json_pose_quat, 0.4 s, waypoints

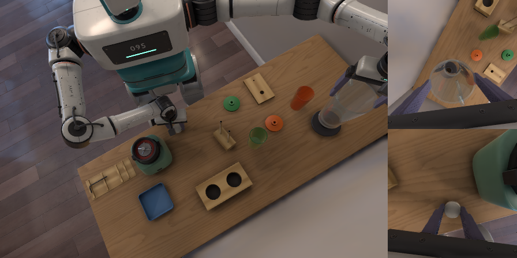R 278 20 36, 0 0 -100, -15 -99 0, 44. L 438 624 343, 0 0 -100, -57 -82 0, 118. Base. Camera 657 135 1067, -32 -4 -95, 22 97 -11
{"right": {"position": [0.278, 0.020, 0.036], "rotation": [0.001, -0.997, 0.077, 0.001], "gripper": 0.044}, "left": {"position": [0.438, 0.624, 0.343], "rotation": [0.001, -0.955, 0.298, -0.001], "gripper": 0.118}, "base": [0.000, 0.000, 0.000]}

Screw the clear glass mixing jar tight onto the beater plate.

{"right": {"position": [0.294, 0.003, 0.132], "gripper": 0.035}, "left": {"position": [0.422, 0.484, 0.372], "rotation": [0.001, -0.907, 0.421, 0.000], "gripper": 0.108}}
